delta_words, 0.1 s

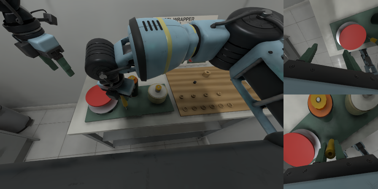R -77 336 228, 6 98 19, 95 0 -30, 21. L -304 236 286, 0 100 0, 92 0 -40, 76. Base. Head -5 54. Camera 460, 0 81 58, 100 0 0

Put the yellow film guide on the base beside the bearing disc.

R down 5 away 1 tipaway 0 close 7 L down 1 B500500500
